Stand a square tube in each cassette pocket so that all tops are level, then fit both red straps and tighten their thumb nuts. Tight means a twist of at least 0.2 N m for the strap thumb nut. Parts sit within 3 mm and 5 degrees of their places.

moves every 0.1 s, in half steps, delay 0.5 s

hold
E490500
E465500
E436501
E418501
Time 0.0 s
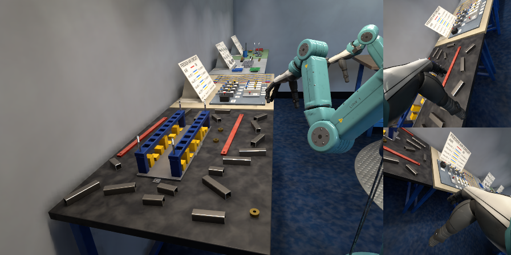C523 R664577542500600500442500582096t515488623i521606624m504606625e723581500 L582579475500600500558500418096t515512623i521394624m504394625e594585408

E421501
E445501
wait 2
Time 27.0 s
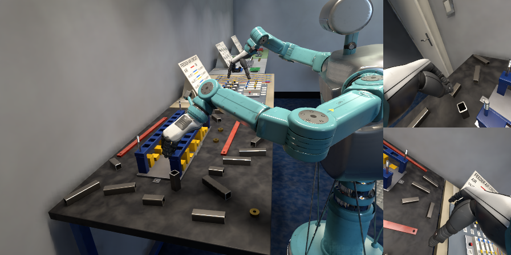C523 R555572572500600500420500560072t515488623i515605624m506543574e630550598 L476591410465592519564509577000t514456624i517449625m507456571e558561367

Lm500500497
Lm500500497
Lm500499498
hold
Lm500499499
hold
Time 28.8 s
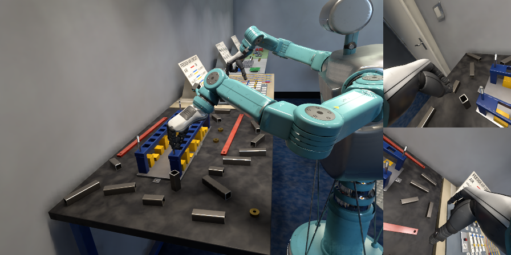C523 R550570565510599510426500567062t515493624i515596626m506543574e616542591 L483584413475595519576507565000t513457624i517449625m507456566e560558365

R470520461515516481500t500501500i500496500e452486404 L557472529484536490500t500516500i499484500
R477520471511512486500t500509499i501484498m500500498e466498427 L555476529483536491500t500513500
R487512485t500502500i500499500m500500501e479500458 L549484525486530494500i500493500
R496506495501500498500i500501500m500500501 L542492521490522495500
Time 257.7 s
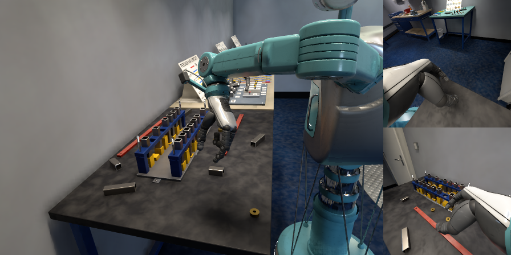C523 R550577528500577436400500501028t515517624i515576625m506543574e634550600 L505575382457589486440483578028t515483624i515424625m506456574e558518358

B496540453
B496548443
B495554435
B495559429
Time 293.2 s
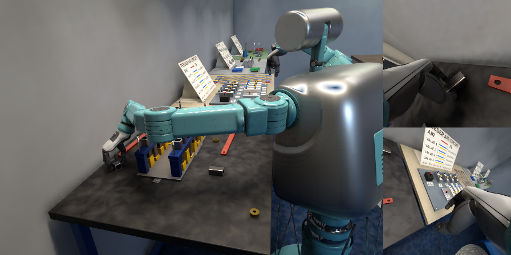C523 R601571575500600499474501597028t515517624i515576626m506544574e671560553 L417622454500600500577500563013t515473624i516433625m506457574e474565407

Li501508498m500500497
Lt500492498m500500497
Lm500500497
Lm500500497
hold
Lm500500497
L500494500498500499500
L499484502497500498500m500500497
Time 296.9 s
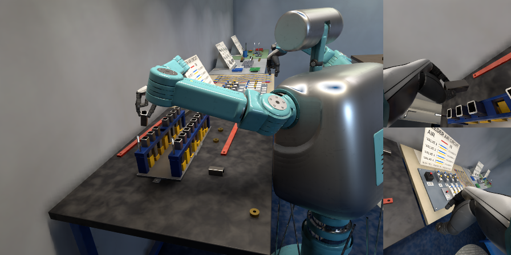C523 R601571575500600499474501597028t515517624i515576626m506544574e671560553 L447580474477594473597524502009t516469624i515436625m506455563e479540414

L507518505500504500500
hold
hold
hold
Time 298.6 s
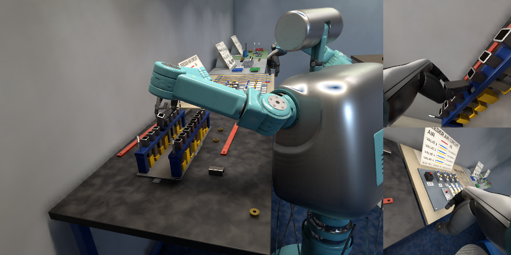C523 R601571575500600499474501597028t515517624i515576626m506544574e671560553 L462587482459587473591534475009t515469624i515436625m506455563e480538422

L502514501
L502508497
L503502492
L505500489
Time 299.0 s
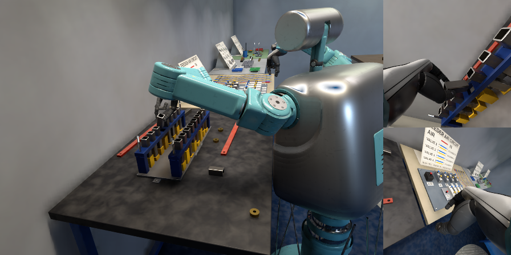C523 R601571575500600499474501597028t515517624i515576626m506544574e671560553 L462588482460587473591534476009t515469624i515436625m506455563e480538422

L505498489498500499500
L504500498487500494500
L499500509476500486500
L495502518467500482500
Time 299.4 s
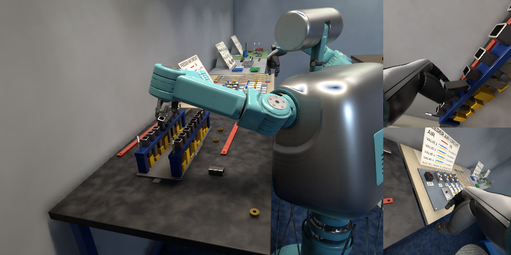C523 R601571575500600499474501597028t515517624i515576626m506544574e671560553 L463590482460587472591534476009t515469624i515436625m506455563e480539423

L491504520465500480500
L491506520465500480500
L492508519468500480500
L493510514476500486500
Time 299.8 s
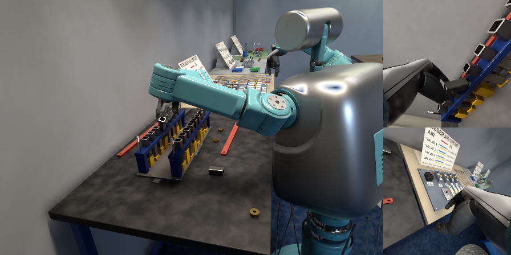C523 R601571575500600499474500597028t515517624i515576626m506544574e671560553 L463590481463587467592530474009t516469624i515435625m506455563e480539422

L496508509484500491500
L498508503
L499506502
L499504502
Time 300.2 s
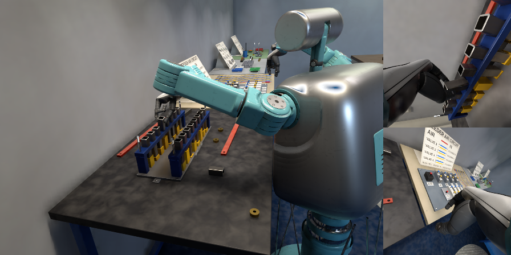C523 R601571575500600499474501597028t515517624i515576626m506544574e671560553 L462591484475581447595510470009t516469624i515435625m506455563e482538431

hold
hold
L499512502
L498526503t500477492i504524491
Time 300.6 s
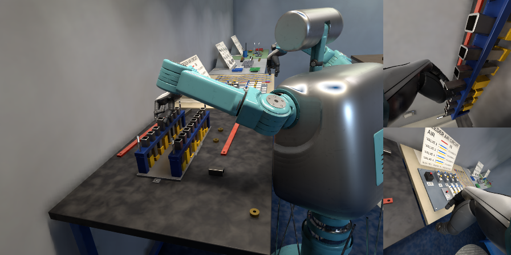C523 R601571575500600499474501597028t515517624i515576626m506544574e671560553 L461592486479576439595502470009t516469624i515435625m506455563e484539437

L499530502t500492498i501508498
L500522500t501500500i500499500
L500510500t501501500i500499500
Lt501502500i500499500
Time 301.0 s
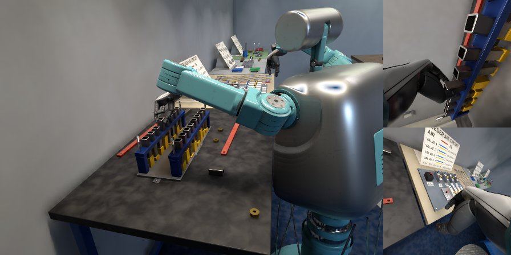C523 R601571575500600499474501597028t515517624i515576626m506544574e671560553 L461593486479577439595502469009t516469624i515436625m506455563e484539437

Lt500502500i500499500
Lt500507500i500495500m500500502
Lt499511500i500489500m500501506
Li500491500
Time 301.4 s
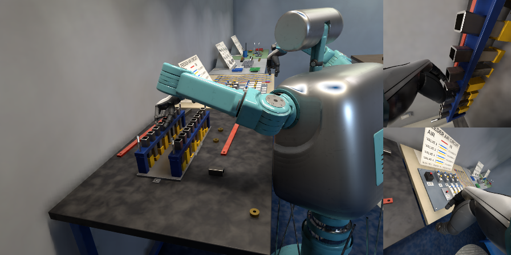C523 R601571575500600499474501597028t515517624i515576626m506544574e671560553 L461598486479577439595502469011t515471624i515433625m506455563e483541438

Li501496500m500500506
L500496500501502498500t500502500m500500506
L499476502504502498500i500501500
L495452504507500497500m500500503
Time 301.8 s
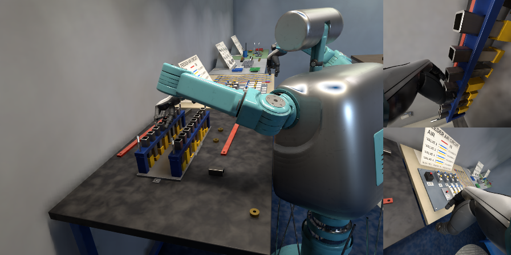C523 R601571575500600499474501597028t515517624i515576626m506544574e671560553 L461598486479576439595502470018t516476624i515430625m506456564e483542438

L490434508519502494500
L484428513530504489500
L476432520535504488500
L468442529536504486500
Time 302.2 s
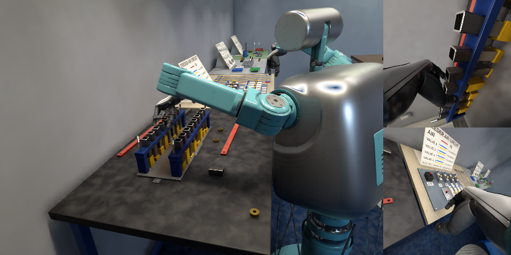C523 R601571575500600499474501597028t515517624i515576626m506544574e671560553 L461597486479577440595501469028t515483624i516423625m506456572e483542438

L461456539536504486500
L455466544536504486500
L452478547536504486500
L450486551536504486500
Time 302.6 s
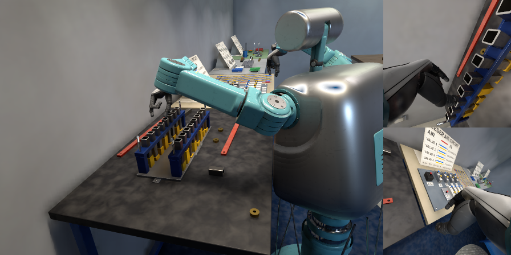C523 R601571575500600499474500597028t515517624i515576626m506544574e671560553 L458584489483586453595501467028t515483624i515424625m506456574e483537432

L450492551536506486500e495514504
L450498551536506486500e497512505
L459506542531504487500e494520508
L470512533523502492500e493524510
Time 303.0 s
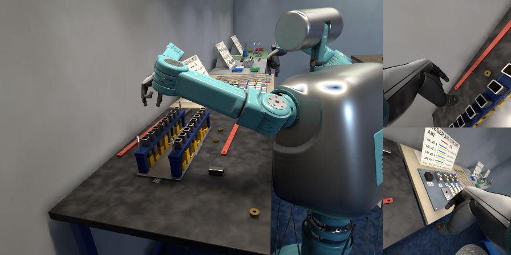C523 R601571575500600499474501597028t515517624i515576626m506544574e671560553 L450576498491597477594500465028t515483624i515424625m506456574e482537428

L483512517513502495500e495514504
L493504507
L500500500
hold
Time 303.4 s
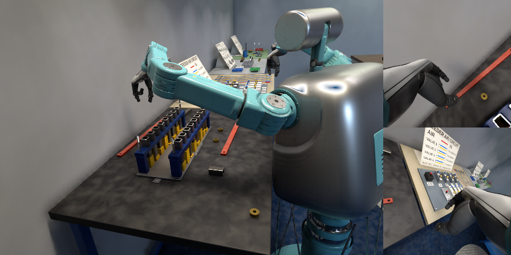C523 R601571575500600499474501597028t515517624i515576626m506544574e671560553 L441574508500600499593500462028t515483624i515424625m506456574e481539429

hold
hold
hold
B505493500
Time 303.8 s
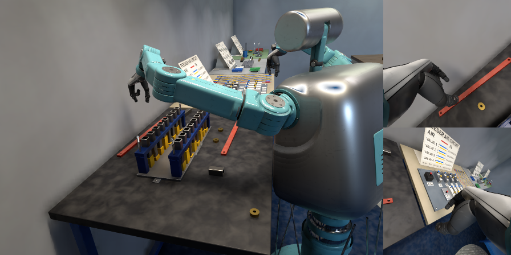C523 R601571575500600500474500597028t515517624i515576626m506544574e671560553 L437576513505599510592499461028t515483624i515424625m506456574e480542430

B512482501
B516475501
B514478501
B507489501
hold
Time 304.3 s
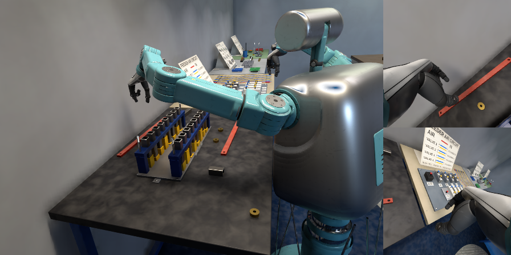C523 R601571575500600499474501597028t515517624i515576626m506544574e671560553 L437576513505599510592500461028t515483624i515424625m506456574e480542430

hold
hold
hold
hold
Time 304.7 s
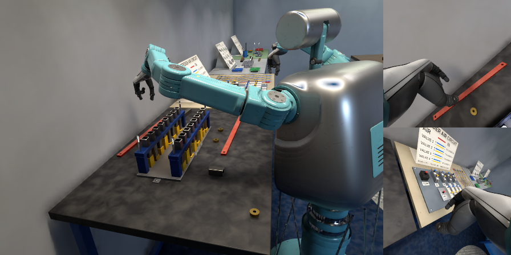C523 R605572586500600499474501596028t515517624i515576626m506544574e674560563 L441576523505599510592500461028t515483624i515424625m506456574e484542439

hold
hold
hold
L496478502
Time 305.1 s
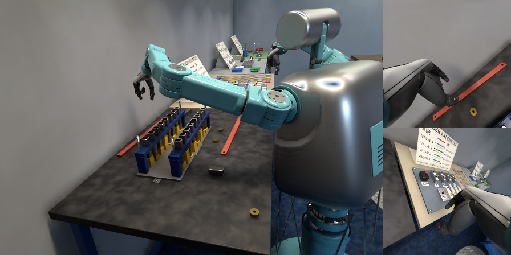C523 R605571585500600499474500596028t515517624i515576626m506544574e674560563 L441576522505599510592500461028t515483624i515424625m506456574e484542439

L488456506503498500500
L475438519503494500500
L460438528503492500500
L458456529
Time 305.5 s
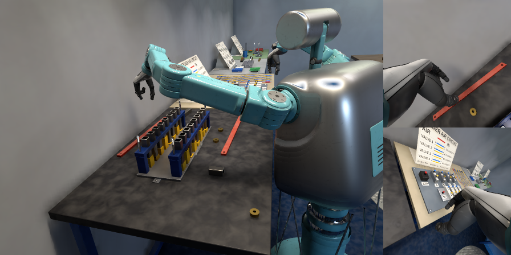C523 R605571585500600499474501596028t515517624i515576626m506544574e674560563 L441576522505599510592500461028t515483624i515424625m506456574e484542439

L464478524502496501500
L478494514
hold
hold
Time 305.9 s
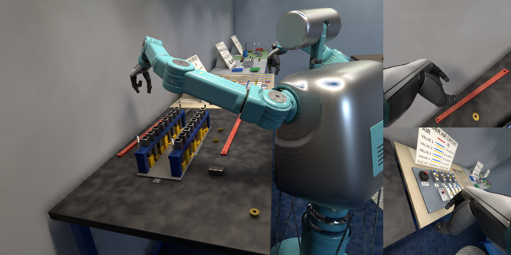C523 R605571585500600500474500596028t515517624i515576626m506544574e674560563 L437566525505599512593499464028t515483624i515424625m506456574e487540444

hold
hold
Lt500501500i500498500
Lt500507501i500491501
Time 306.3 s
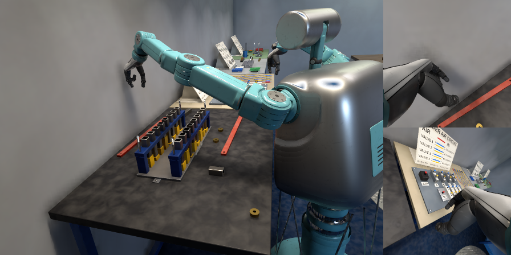C523 R605572585500600499474501596028t515517624i515576626m506544574e674560563 L431562529505599513594499466028t515483624i515424625m506456574e495538460

Lt500517501i500482501
Lt500522500i500479500
Lt500522498i500480497
hold
hold
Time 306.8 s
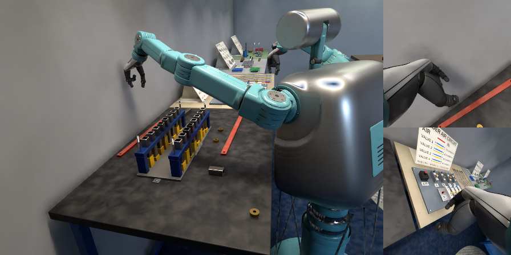C523 R605571585500600499474501596028t515517624i515576626m506544574e674560563 L431562529505599513594500466028t515483624i515424625m506456574e495538461

hold
hold
Li501498500
hold
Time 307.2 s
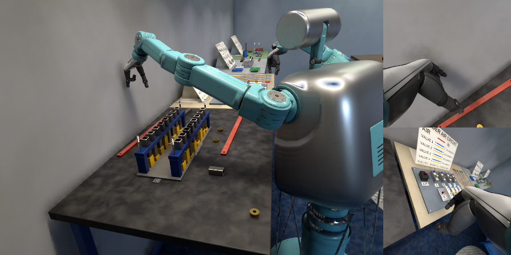C523 R605571585500600499474501596028t515517624i515576626m506544574e674560563 L431562529505599513594500466063t515506625i515400625m506456574e495538461

Lt500492502i500503501
L507500497t500486501i500508501
L512504496t500485500i499513501
L511524495t500489496i500510500
L507550497t500490490i500506498
L500574500t501489484i500507490
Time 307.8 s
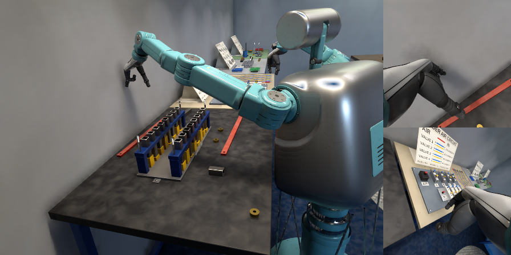C523 R605571585500600499474501596028t515517624i515576626m506544574e674560563 L431562529505599513594500466071t515512623i516396624m506456574e495538461

L497588500501500498500t501491486i501511482
L497596500t501490491i501510484
L497596500t500496497i501509491
L498596503t500496499i500503498
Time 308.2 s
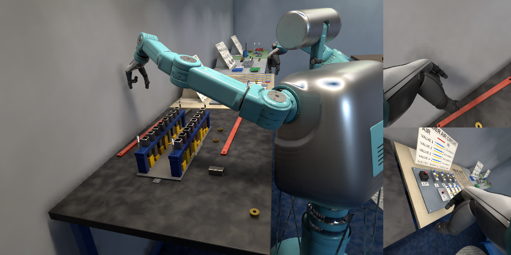C523 R605571585500600499474500596028t515517624i515576626m506544574e674560563 L433564528504599513594500466048t515496623i515409626m506456574e492539455

L496594502t500497500i501504500
L496594502t500498499i500502499
L494592501t500495499i501506498m500500498
L494580501t500501500i500501500m500500501
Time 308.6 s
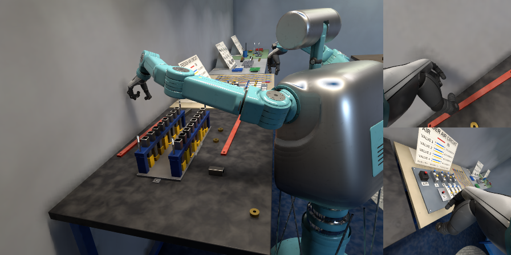C523 R605571585500600499474501596028t515517624i515576626m506544574e674560563 L433584528505599513594500466027t517481607i516423608m506456574e486546449

L494560501t500499500i500504500m500500499
L496534502t500501501i499498501m500500501
L497514500
hold
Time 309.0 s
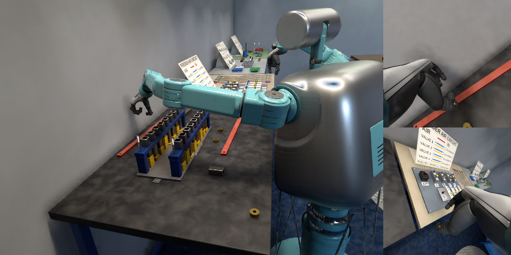C523 R605571585500600499474501596028t515517624i515576626m506544574e674560563 L432603529505599513594500466021t517478606i517428607m506456574e484554447

Li500499500
L500500500
hold
hold
